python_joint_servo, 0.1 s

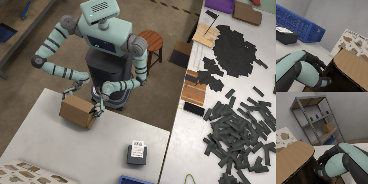R joints 87 36 -105 117 119 154 -38, 530 -102 850, 91 30 -29, 32 -95 1, 3, tips 14 31 104, 18 47 106, 4 45 105. L joints 22 19 -32 120 -13 -69 148, 543 87 852, 73 -61 -29, -64 -77 0, 19, tips 13 -25 105, 19 -58 107, 3 -55 105. Torso joints 174. Base. Camera 819 379 1992, -42 -4 -91, -30 95 10
right.servo_j([1.513, 0.633, -1.828, 2.045, 2.069, 2.684, -0.660])
right.gripper.move(0.003)
right.move_thumb(0.014, 0.031, 0.104)
right.move_index(0.018, 0.047, 0.106)
right.move_middle(0.004, 0.045, 0.105)
left.servo_j([0.378, 0.332, -0.561, 2.088, -0.227, -1.210, 2.589])
left.gripper.move(0.019)
left.move_thumb(0.013, -0.025, 0.105)
left.move_index(0.019, -0.058, 0.107)
left.move_middle(0.003, -0.055, 0.105)
torso.move(0.174)
base.move(0.000, 0.000, 0.000)

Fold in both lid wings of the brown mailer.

right.servo_j([1.510, 0.633, -1.826, 2.043, 2.071, 2.679, -0.659])
right.gripper.move(0.000)
right.move_thumb(0.013, 0.034, 0.104)
right.move_index(0.017, 0.041, 0.104)
right.move_middle(0.004, 0.045, 0.104)
left.servo_j([0.378, 0.333, -0.561, 2.087, -0.227, -1.209, 2.589])
left.gripper.move(0.023)
left.move_thumb(0.013, -0.022, 0.105)
left.move_index(0.018, -0.059, 0.106)
left.move_middle(0.003, -0.057, 0.105)
